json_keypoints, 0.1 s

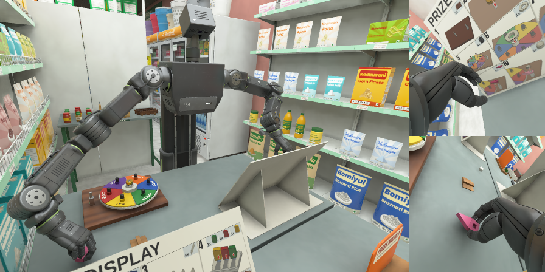R 425 -527 30, 0 0 -100, 53 85 0, 20, tips 13 21 104, 20 54 105, 5 54 105, -8 34 51, -17 33 46. L 379 319 122, 0 0 -100, -97 -26 0, 31, tips 13 -17 105, 20 -61 106, 6 -61 106, -9 -34 56, -18 -33 50. Base. Camera 970 -470 540, -81 49 -32, 50 86 3
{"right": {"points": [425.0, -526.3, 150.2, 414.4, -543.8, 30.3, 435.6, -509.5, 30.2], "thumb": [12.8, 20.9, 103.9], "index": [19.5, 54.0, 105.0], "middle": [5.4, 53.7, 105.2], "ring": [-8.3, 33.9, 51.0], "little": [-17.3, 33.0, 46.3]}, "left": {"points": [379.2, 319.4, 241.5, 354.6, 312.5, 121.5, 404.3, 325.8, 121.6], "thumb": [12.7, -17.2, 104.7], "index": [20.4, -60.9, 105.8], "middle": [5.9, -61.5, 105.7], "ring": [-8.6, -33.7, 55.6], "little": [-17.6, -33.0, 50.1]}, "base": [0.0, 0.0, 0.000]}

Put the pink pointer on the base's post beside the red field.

{"right": {"points": [384.3, -519.9, 177.3, 375.5, -529.7, 57.4, 392.6, -510.6, 57.3], "thumb": [13.4, 28.0, 102.5], "index": [19.1, 50.8, 104.1], "middle": [5.2, 50.7, 103.9], "ring": [-8.3, 33.9, 49.6], "little": [-17.3, 33.0, 44.8]}, "left": {"points": [378.4, 319.4, 241.7, 354.2, 312.5, 121.7, 403.5, 325.6, 121.8], "thumb": [13.4, -17.1, 104.5], "ring": [-8.6, -33.7, 55.5], "little": [-17.3, -33.0, 50.3]}}
